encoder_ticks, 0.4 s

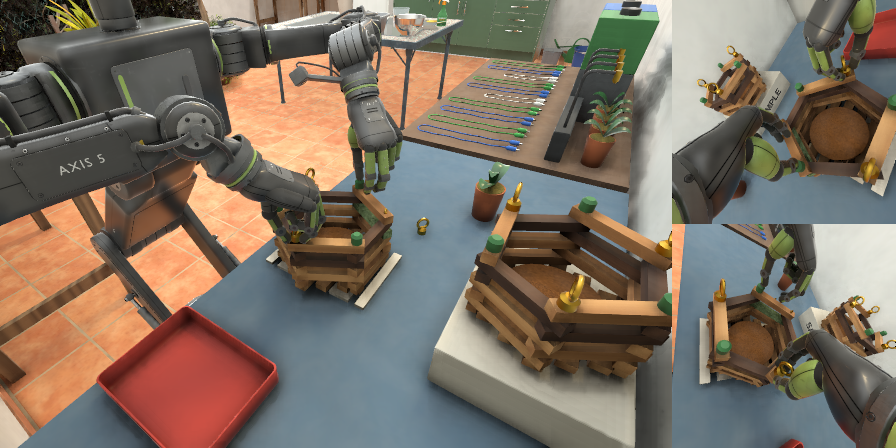R joints 94 44 -88 113 82 -58 20, 461 -71 133, 0 0 -100, 62 78 0, 10, tips 16 34 124, 23 60 125, 7 58 125, -10 40 64, -21 40 58. L joints 94 46 -86 113 75 -64 36, 485 104 147, -1 -1 -100, -83 56 0, 34, tips 16 -23 125, 24 -71 125, 6 -71 125, -10 -40 66, -21 -39 59. Torso joints 389. Base. Camera 758 -377 482, -46 64 -62, 83 56 -3
3113,2552,1042,3329,2981,1392,2274,10,16,34,124,23,60,125,7,58,125,-10,40,64,-21,40,58,3119,2577,1066,3329,2898,1319,2463,34,16,-23,125,24,-71,125,6,-71,125,-10,-40,66,-21,-39,59,389,0,0,2048

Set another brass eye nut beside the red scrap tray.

3113,2552,1043,3329,2982,1391,2274,17,14,29,124,23,63,126,7,62,126,-10,40,65,-21,40,59,3112,2580,1061,3334,2887,1326,2467,34,15,-22,125,24,-71,125,6,-71,125,-10,-40,66,-21,-39,59,389,0,0,2048
